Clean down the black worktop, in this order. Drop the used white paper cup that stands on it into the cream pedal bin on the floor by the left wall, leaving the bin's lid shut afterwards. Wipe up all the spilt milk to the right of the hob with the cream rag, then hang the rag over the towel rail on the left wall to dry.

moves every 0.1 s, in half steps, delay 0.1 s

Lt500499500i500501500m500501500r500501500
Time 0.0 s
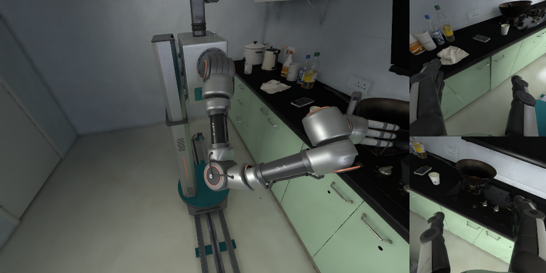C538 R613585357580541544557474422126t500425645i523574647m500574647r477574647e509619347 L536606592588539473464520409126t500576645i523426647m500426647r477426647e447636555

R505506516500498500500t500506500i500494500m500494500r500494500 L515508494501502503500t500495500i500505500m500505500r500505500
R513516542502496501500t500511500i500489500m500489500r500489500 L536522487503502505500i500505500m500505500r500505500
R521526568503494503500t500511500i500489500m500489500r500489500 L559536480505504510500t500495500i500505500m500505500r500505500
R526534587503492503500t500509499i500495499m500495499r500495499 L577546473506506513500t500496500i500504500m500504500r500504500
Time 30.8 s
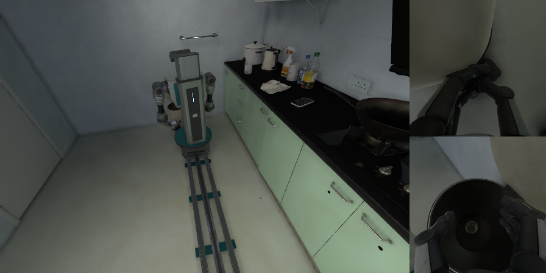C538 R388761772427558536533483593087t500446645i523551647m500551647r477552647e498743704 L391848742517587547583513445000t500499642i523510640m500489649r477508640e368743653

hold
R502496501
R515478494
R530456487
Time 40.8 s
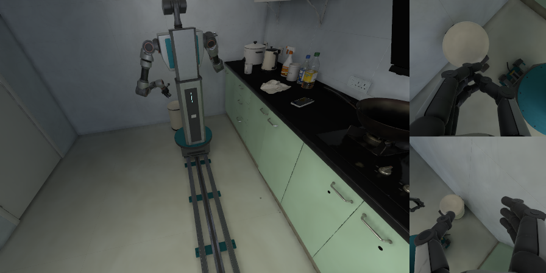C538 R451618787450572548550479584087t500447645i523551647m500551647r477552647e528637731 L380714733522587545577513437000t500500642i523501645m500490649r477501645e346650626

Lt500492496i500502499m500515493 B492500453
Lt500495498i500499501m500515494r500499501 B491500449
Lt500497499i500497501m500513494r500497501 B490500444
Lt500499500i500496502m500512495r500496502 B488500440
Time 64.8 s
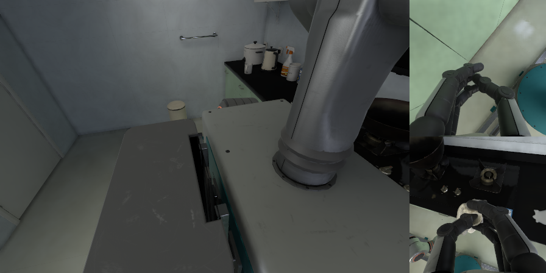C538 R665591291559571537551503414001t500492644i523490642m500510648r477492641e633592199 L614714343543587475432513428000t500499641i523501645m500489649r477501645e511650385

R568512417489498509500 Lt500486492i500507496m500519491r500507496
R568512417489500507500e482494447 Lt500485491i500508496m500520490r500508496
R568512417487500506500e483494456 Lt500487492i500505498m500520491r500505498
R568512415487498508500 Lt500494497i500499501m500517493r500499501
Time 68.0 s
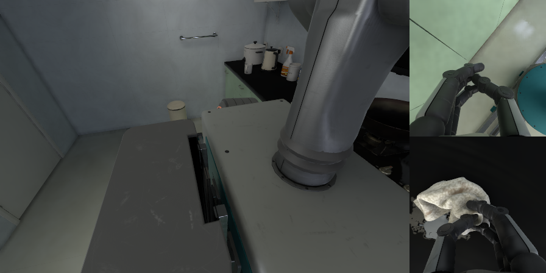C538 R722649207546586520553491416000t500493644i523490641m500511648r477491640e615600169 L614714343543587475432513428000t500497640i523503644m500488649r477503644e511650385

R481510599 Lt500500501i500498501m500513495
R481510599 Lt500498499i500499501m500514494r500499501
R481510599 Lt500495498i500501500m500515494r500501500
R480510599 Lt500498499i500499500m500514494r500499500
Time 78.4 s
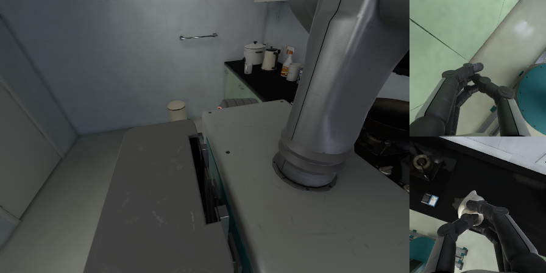C538 R700573202555580526556489418000t500493644i523490641m500511648r477492641e609573152 L614714343543587475432513428000t500498641i523502644m500489650r477502644e511650385

R461436571506494489500 Lt500500501i500498501m500512495r500498501
R461436571506496489500 Lt500499500
R461436571505496491500 Lt500501501i500498501r500498501
R461436571505494491500 Lt500502501i500498501m500510496r500498501
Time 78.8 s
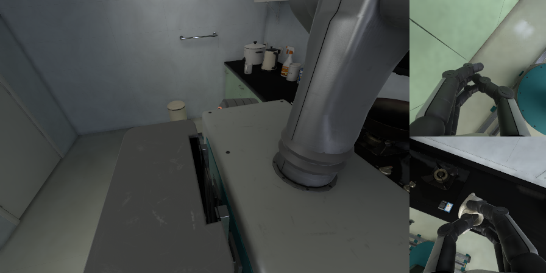C538 R692558219560574531557487419000t500493644i523490641m500511648r477492641e612569156 L614714343543587475432513428000t500499642i523501645m500489650r477501645e511650385

R463436572506494489500e530488531 Lm500511495
R461436571508496490500e532484536 Lt500499500i500499500r500499500
R461436571507496492500 Lt500497499i500501499m500512495r500501499
R461436573505494491500 Lt500496498i500502499m500513495r500502499
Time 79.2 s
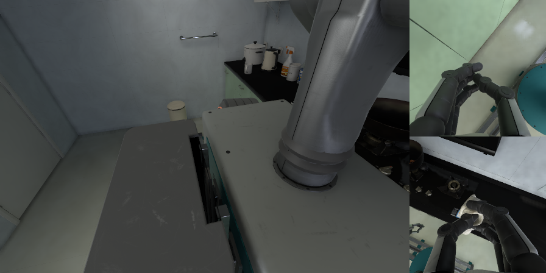C538 R684545233564568535558486420000t500493644i523490641m500511648r477492640e618566161 L614714343543587475432513428000t500499642i523499645m500489649r477500645e511650385

R461436573504494489500 Lt500495497i500503499m500514494r500503499
R461436571506496489500
R461436571505496491500 Lt500496498r500501499
R461436571506494489500 Lt500497499i500500499m500513494
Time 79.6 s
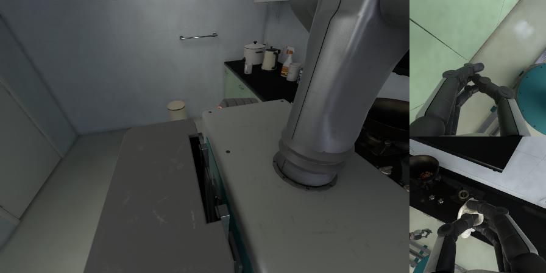C538 R676531249568562540560484421000t500493644i523490641m500511648r477492640e625558171 L614714343543587475432513428000t500498641i523502644m500489650r477502644e511650385

R462438570506496489500 Li500499500r500499500
R468448557505496491500 Lt500495498i500501500m500515494r500501500
R477462543504496493500 Lt500493496i500502499m500516493r500502499
R488478523 Lt500495498i500501500m500515494r500501500
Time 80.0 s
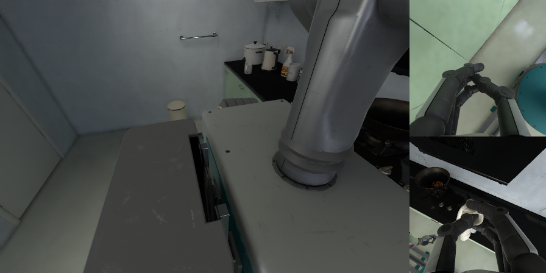C538 R668518264571555544561483423000t500493644i523490641m500511648r477492640e630549182 L614714343543587475432513428000t500498641i523502644m500489650r477502644e511650385

Lt500498499i500499500m500513494r500499500
Li500498501r500498501
hold
Lt500495498i500501500m500515494r500501500
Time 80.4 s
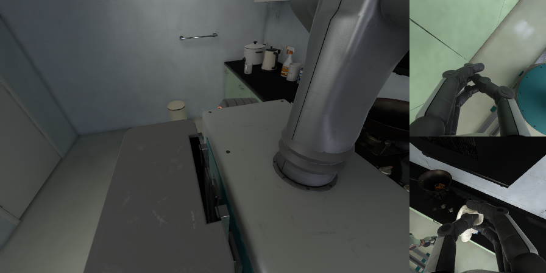C538 R668517265571554544561483423000t500493644i523490641m500511648r477492640e630547184 L614714343543587475432513428000t500498641i523502644m500489649r477502644e511650385

Lt500494497i500502499m500515493
Lt500495498i500501500m500515494
R500500500 Lt500498499i500499500m500513494r500499500
Lt500499500i500498501m500513495r500498501
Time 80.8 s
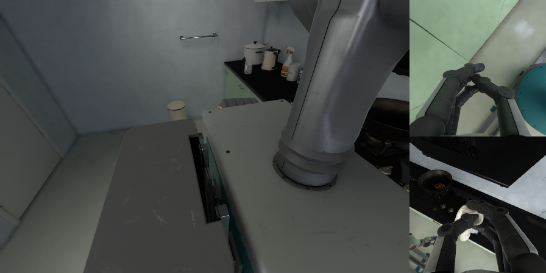C538 R667517265571554544561483423000t500493644i523490641m500511648r477492640e630547184 L614714343543587475432513428000t500498641i523503644m500489650r477503644e511650385

Li500498501 B501503502
Lt500496498i500500499m500514494r500499500 B501509506
Lt500499499i500499500m500513494r500499500 B500516510
R497498508498500499500 Lt500498499 B500522514
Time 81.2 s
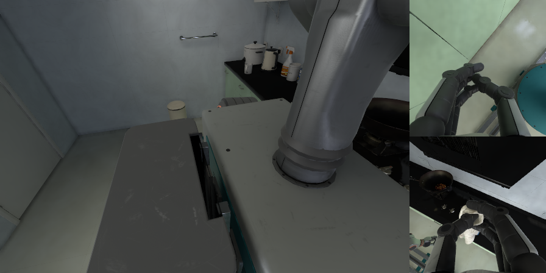C538 R668517269571554545562483424000t500493644i523490641m500511648r477492640e631547187 L613714347543587475433513427000t500498641i523502644m500489650r477502644e510650387

Lt500493496i500502499m500516493r500502499 B500527518
Lt500488494i500505498m500518492r500505498 B501533522
Lt500489494 B503538525
Lt500494497i500501500m500516493r500501500 B504543528
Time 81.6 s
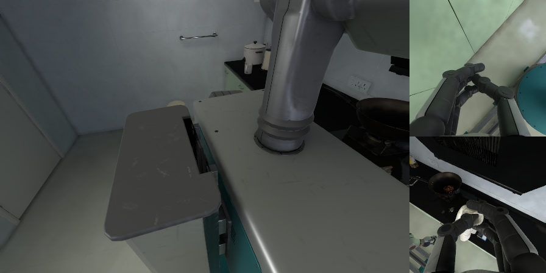C538 R665516291568554549567483427000t500493644i523490641m500511648r477492640e634546205 L606714365545587478437513423000t500497640i523504643m500489649r477504643e502650398

Lt500502501i500495502m500512495r500495502 B504548531
Lt500503502i500494503 B506553534
Lt500499500i500497502m500513495r500497501 B508556536
Lt500493496i500502499m500516493r500502499 B510560538
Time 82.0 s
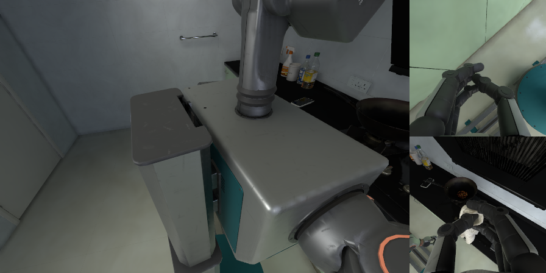C538 R661516329563554556573482435000t500493644i523490641m500511648r477492640e638546238 L595714396547587482445513417000t500499641i523501644m500489649r477501644e488650417

Lt500494497 B513563541
Lt500495498i500502499m500514494r500502500 B515565542
Lt500495498m500515494r500501500 B518566543
Lt500497498i500499500m500514494r500499500 B521566543
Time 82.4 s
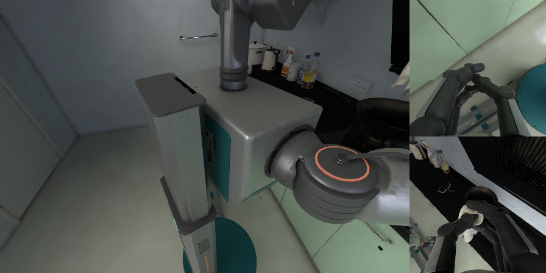C538 R653517377555555563581482444000t500493644i523490641m500511648r477492640e641546282 L579714435548587488456513411000t500498641i523503643m500489649r477503644e470650442

Lt500502501i500497501m500511495r500497501 B522567544
Lt500501500m500512495 B525566544
Lt500493496i500502499m500516493r500502499 B528564544
Lt500488493i500506498m500519492r500506497 B528563543
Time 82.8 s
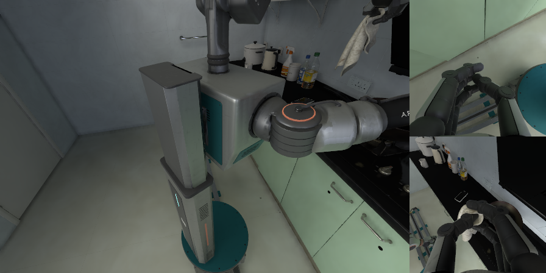C538 R642516429546555570588482456000t500493644i523490641m500511648r477492640e643546333 L560714476550587495469513406000t500499641i523501644m500489649r477501644e452650467

Lt500486492i500506497m500519491r500507497 B530560542
Lt500492495i500502499m500517492r500502499 B532556540
Lt500500501i500496502m500513494r500496502 B531553538
Lt500501501i500494503m500513495r500494503 B530549537
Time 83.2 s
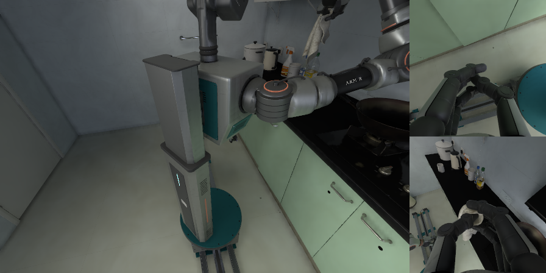C538 R629517476536555575593482468000t500493644i523490641m500511648r477492640e642546382 L542714513550587501481513403000t500496640i523506642m500488649r477506642e434650490

Lt500498499i500497501m500514494r500497501 B530544535
Li500499500r500499500 B529539531
Lt500495497i500501499m500515493r500501499 B527535528
Lt500493496i500503499m500517493r500502499 B524531525
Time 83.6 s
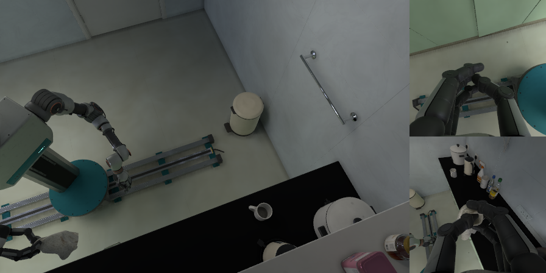C567 R370742260583555486495482402000t500493644i523490641m500511648r477492640e288772224 L381939354515587453401512491000t500497640i523502644m500488649r477502644e331875454

Lt500491495i500504499m500518492r500503499 B521526522
Lt500490495i500504499m500519492r500504499 B518521519
Lt500494497i500499500m500516493r500501500 B515516515
Lt500501501i500495502m500513495r500496502 B511511510
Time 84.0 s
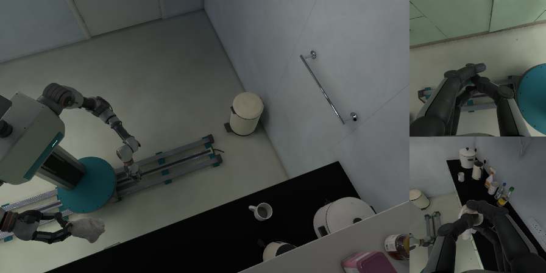C567 R388742271583555490500482402000t500493644i523490641m500511648r477492640e306772229 L393939365518587453402512486000t500496640i523506643m500488649r477505643e337875461

Lt500505503i500493503m500511496r500493503 B506507506
Lt500501501i500497502m500513495r500496502 B503503503
Lt500496498i500501500m500514494r500500499 B503503503
Lt500496498i500502499r500502499 B505506505
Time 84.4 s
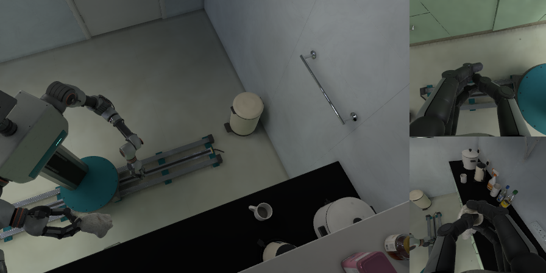C567 R393742274584554492502482402000t500493644i523490641m500511648r477492640e314772232 L397939368519587454402513484000t500499641i523501645m500489650r477501645e340875464

Li500501499r500501499 B510510509
Lt500496498i500501499m500514494r500501500 B514514513
B519519517
Lt500494497i500501499m500515493r500501499 B523523520
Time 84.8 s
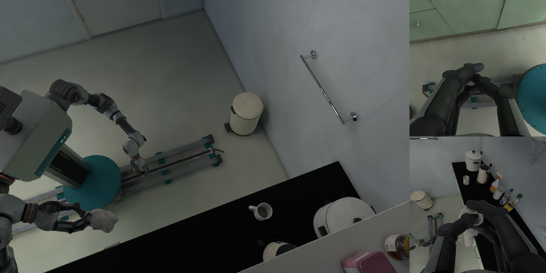C567 R402742279584554495505482402000t500493644i523490641m500511648r477492640e323772234 L403939374520587455403513481000t500498641i523502644m500489650r477502644e343875467

Lt500495498i500501500 B527526524
Lt500494497 B531528527
Lt500494497i500501500m500516493r500501500 B535531530
Lt500495497 B539534533
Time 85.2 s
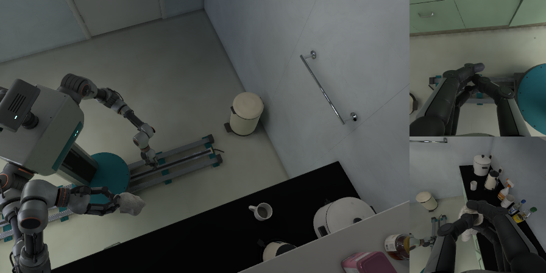C567 R426742295584554501513482402000t500493644i523490641m500511648r477492640e349772243 L420939389524587456404513473000t500497641i523503644m500489649r477503643e352875477

Lt500496498i500499500m500515494r500500501 B544536535
Lt500498499m500514494r500499501 B548536537
Li500498501r500498501 B551537539
B554537541
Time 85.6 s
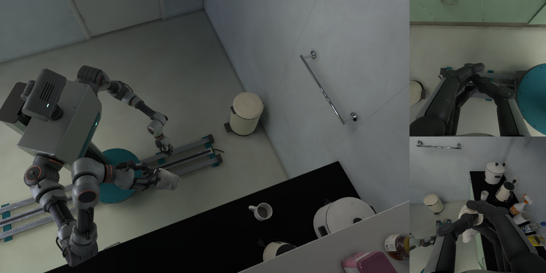C567 R460742318583555511524482404000t500493644i523490641m500511648r477492640e387772257 L443939411529587459408513463000t500497641i523503644m500489650r477503644e365875490

Lt500496498i500501500m500515494r500500499 B558536542
B560536543
Lt500495497 B562534544
Li500501499m500515493r500501500 B564531544
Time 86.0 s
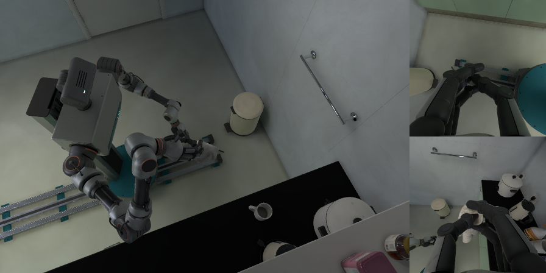C567 R498742347581555522536482408000t500493644i523490641m500511648r477492640e433772277 L469939437534587463414513451000t500498641i523503644m500489650r477503643e381875505

Lt500494497m500516493 B564530543
R498500499 Lt500493496i500502499m500517493r500502500 B563527542
Lt500492496 B563523542
Lt500494497i500501500m500516493r500501500 B562521541
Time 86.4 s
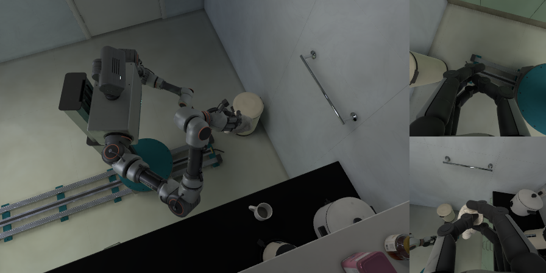C567 R535742377577555532548482414000t500493644i523490641m500511648r477492640e480772300 L494939462538587468421513440000t500497640i523504643m500489649r477504643e397875519

Lt500498499i500497501m500514494r500498501 B560519539
Lt500501501i500496502m500512495r500496502 B557515537
B553513535
Lt500496498i500499500m500515494r500499500 B549511532
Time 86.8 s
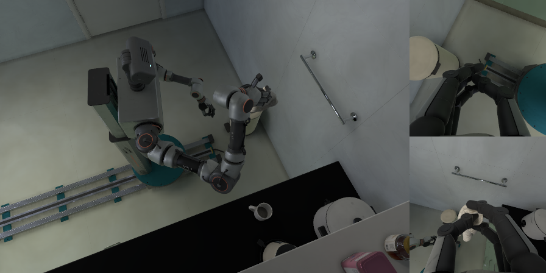C567 R568742408572555542559482421000t500493644i523490641m500511648r477491640e528772327 L515939487542587473430512430000t500498641i523502644m500489650r477502645e413875531

Lt500496498m500514494 B545508529
Lr500501499 B540506526
Lt500493496i500503499m500516493r500503499 B535504523
Lt500491495m500517492r500503498 B530503520
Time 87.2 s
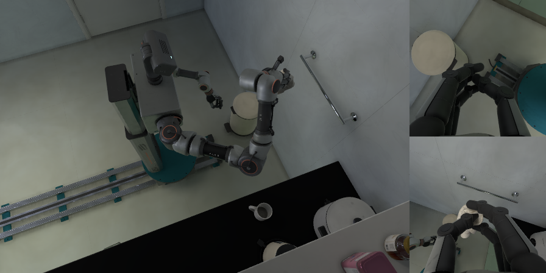C567 R586742427568555548566482427000t500494644i523490641m500511648r477491640e554772343 L528939501544587477436512424000t500498640i523502644m500489650r477503644e422875537

Lt500492496 B525503517
Lt500495498i500499500m500515493r500499500 B519502513
Lt500496498 B513501508
Lt500497499m500515494 B507500504
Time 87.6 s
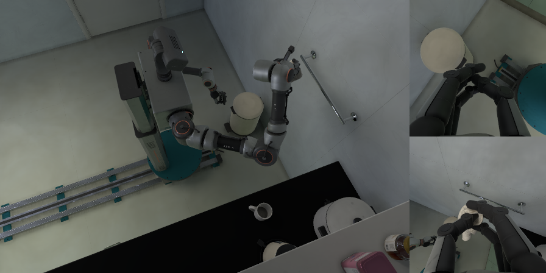C567 R594742436567555551568482429000t500494644i523490641m500511648r477491640e564772350 L533939508545587479439512422000t500497640i523504643m500488649r477504642e426875539

Lt500494497i500501500m500516493r500501500
Lm500517493
Li500501500m500516493r500501500
Lt500499499i500498501m500514494r500498501
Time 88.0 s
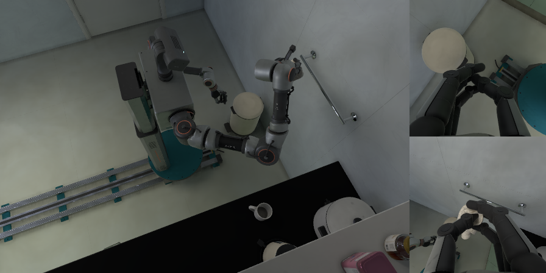C567 R595742436566554551569482430000t500494644i523490641m500511648r477491640e566772352 L533939508545587479439513421000t500497640i523504643m500488650r477504643e427875540

Lt500500501i500497502m500513495r500497502
Lt500499500i500498501m500514494r500497501
Lt500498499r500499500
Lt500501500i500498500m500512495r500498500
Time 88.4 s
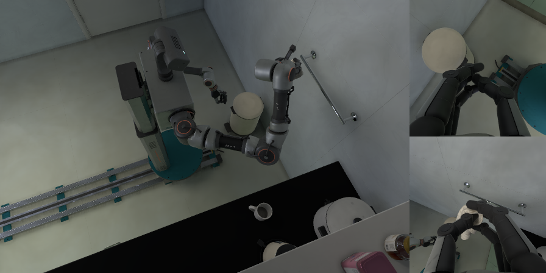C567 R595742436566555551569482430000t500494644i523490641m500511648r477491640e566772352 L534939508545587479439513421000t500498641i523502644m500489650r477502644e427875540

Lt500497499i500500499m500514494r500501500
Lt500493496i500503499m500517493r500503499
Lt500488493i500506497m500519491r500506497
Lt500493496i500502499m500516493r500502499
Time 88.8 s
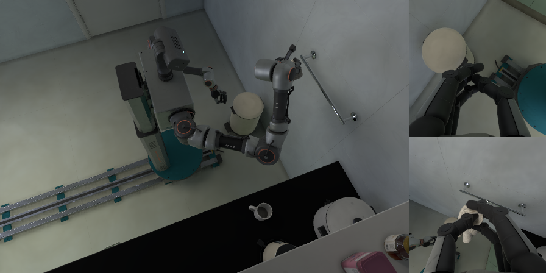C567 R595742437566555551569482430000t500494644i523490641m500511648r477491640e566772352 L534939508545587479439513421000t500497640i523503643m500489649r477503643e427875540

Lt500497499i500499501m500515494r500499501
hold
Lt500498499i500498501m500514494r500497501
Lt500502501i500496501m500512495r500496501
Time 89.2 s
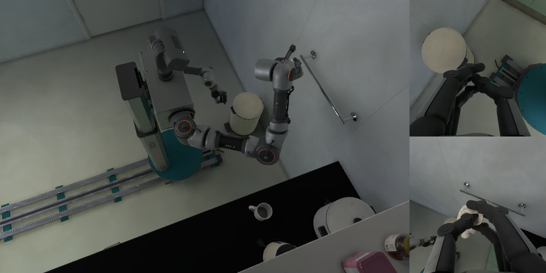C567 R595742437566555551569482430000t500494644i523490641m500511648r477491640e566772352 L534939508545587479439513421000t500497641i523503644m500488650r477504644e427875540

Lr500497501
Lt500495498i500501500m500515494r500501500
Lt500489493i500506497m500518491r500506497
Lt500490494i500505498m500517492r500505498
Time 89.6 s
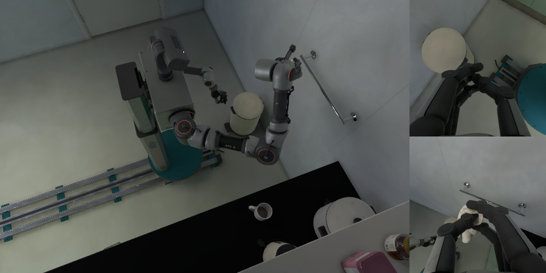C567 R595742437566555551569482430000t500494644i523490641m500511648r477491640e566772352 L534939508545587479439513421000t500498641i523501644m500489650r477502644e427875540

Lt500497499i500499500m500514494r500499500
Lt500495497i500499500m500516493r500499500
Lt500495497
Lt500493497i500501500m500517493r500501500
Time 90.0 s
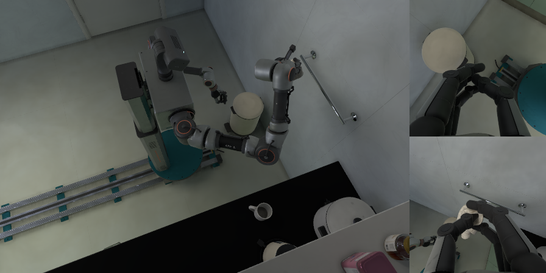C567 R595742437566555551569482430000t500494644i523490641m500511648r477491640e566772352 L534939508545587479439513421000t500497640i523504643m500489649r477504643e427875540

Lt500490494i500503499m500519491r500503499
Lt500491495i500502499m500518492r500502499
Lt500498499i500498501m500514494r500498501
Lt500499500i500496502r500496502
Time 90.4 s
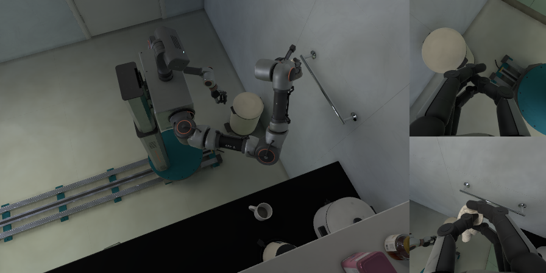C567 R595742437566555551569482430000t500494644i523490641m500511648r477491640e566772352 L534939508545587479439513421000t500496640i523506642m500488649r477506642e427875540

Lt500498499i500497502m500515494r500497502
hold
hold
Lt500498499i500499500m500514494r500499500
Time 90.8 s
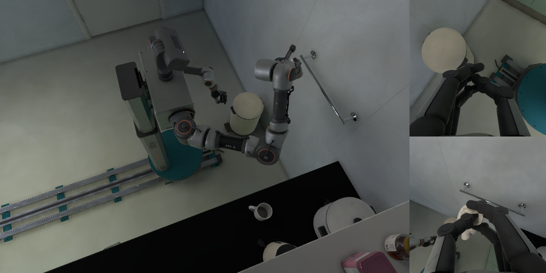C567 R595742437566555551569482430000t500494644i523490641m500511648r477491640e566772352 L534939508545587479439513421000t500497640i523502644m500488650r477502644e427875540

hold
Li500500499r500500499
Lt500494497i500502499m500516493r500502499
Lt500492495i500504498m500518492r500504498
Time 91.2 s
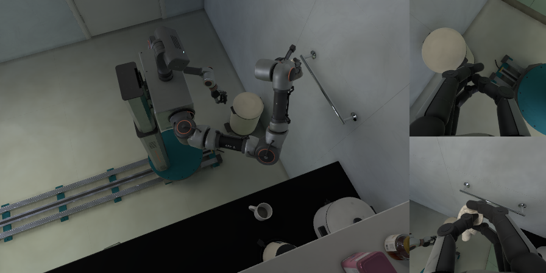C567 R595742437566555551569482430000t500494644i523490641m500511648r477491640e566772352 L534939508545587479439513421000t500497640i523502643m500488649r477502643e427875540

Lt500491495
Lt500494497i500501500m500517493r500501500
hold
Lt500496498i500498501m500516493r500498501
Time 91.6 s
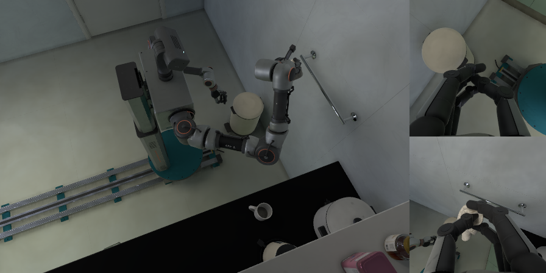C567 R595742437566555551569482430000t500494644i523490641m500511648r477491640e566772352 L534939508545587479439513421000t500496640i523505643m500488650r477505643e427875540

Lt500499500i500497501m500514494r500497501
Lr500497501
Lt500497498i500499500m500515493r500499500
Lt500494497i500502500m500517493r500502500
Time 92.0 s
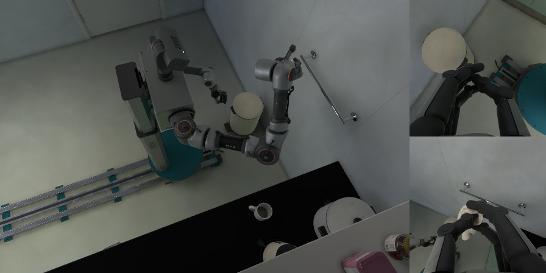C567 R595742437566555551569482430000t500494644i523490641m500511648r477491640e566772352 L534939508545587479439513421000t500497641i523502644m500488650r477502644e427875540

Lt500493496i500503499r500503499
Lt500493496m500517492
Lt500499500i500498501m500513494r500498501
hold
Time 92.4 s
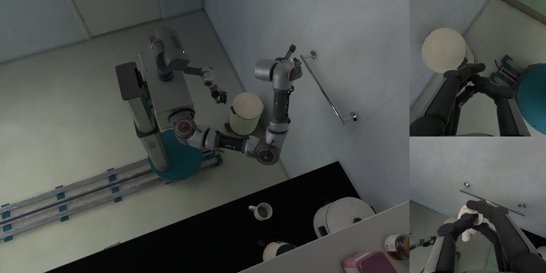C567 R595742437566555551569482430000t500494644i523490641m500511648r477491640e566772352 L534939508545587479439513421000t500496640i523504643m500488649r477504643e427875540

Lm500514494
Lt500498499i500499500r500499500
hold
Lt500497499i500501500m500515494r500501500
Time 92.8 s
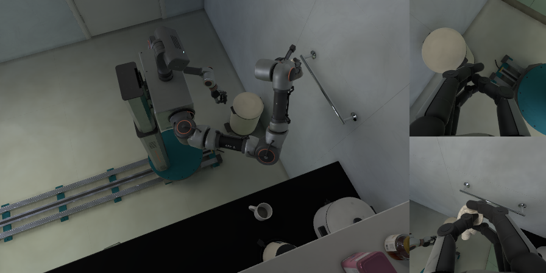C567 R595742437566555551569482430000t500494644i523490641m500511648r477491640e566772352 L534939508545587479439513421000t500497640i523502644m500488649r477502644e427875540

Lt500494497i500502499m500516493r500502499
hold
Lt500498499i500499500m500514494r500499500
Lt500497499i500499500m500515494r500499500
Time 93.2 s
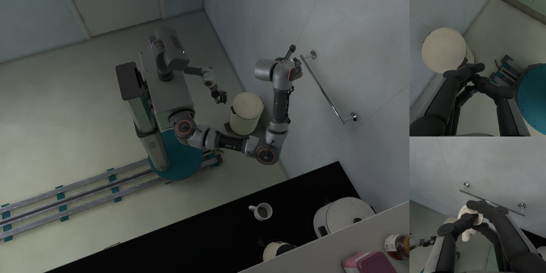C567 R595742437566555551569482430000t500494644i523490641m500511648r477491640e566772352 L534939508545587479439513421000t500497640i523503643m500488649r477503643e427875540

Lt500496498
Lt500495497i500501499m500516493r500501499
Lt500493496i500502499m500517492r500502499
Lt500493496i500502499m500518492r500502499
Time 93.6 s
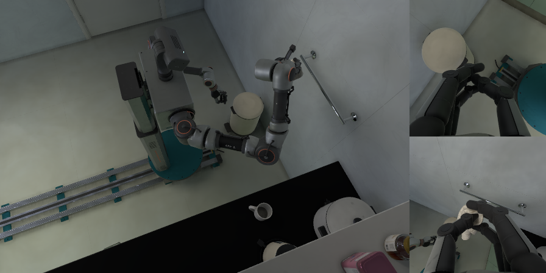C567 R595742437566555551569482430000t500494644i523490641m500511648r477491640e566772352 L534939508545587479439513421000t500497640i523503643m500488649r477503643e427875540

Lt500491495i500503499m500519492r500503499
Lt500493496i500501500m500518492r500501500
Lt500495498i500500501m500517493r500500501
Lt500498499i500497501m500515494r500497501
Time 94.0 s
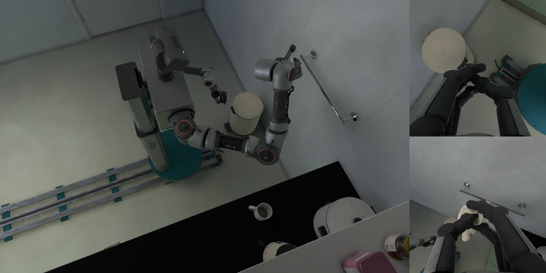C567 R595742437566555551569482430000t500494644i523490641m500511648r477491640e566772352 L534939508545587479439513421000t500496640i523505642m500488649r477505642e427875540

R511498501 Lt500500501i500497501m500514494r500497501
R536494501504504500500 Lt500501501i500496502m500513495r500496502
R563488502506508501500 Lt500496498i500501500m500516493r500501500
R584484504508512502500 Lt500497498i500501500m500515494r500501500
